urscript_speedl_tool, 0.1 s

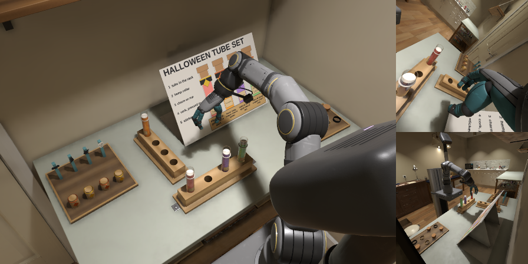R 34 767 739, 0 100 -2, -93 0 -36, 44, tips 13 11 104, 20 67 105, 5 68 105. Base. Camera 960, 0 74 67, 100 0 0

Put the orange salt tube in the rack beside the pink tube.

speedl(in_tool([-0.094, 0.198, -0.001, 0.01, 0.01, 1.21]), a=5)
rq_move(115)
set_thumb([0.000, 0.000, 0.000])
set_index([0.000, 0.000, 0.000])
set_middle([0.000, 0.000, 0.000])
set_base([0.000, 0.000, 0.00])
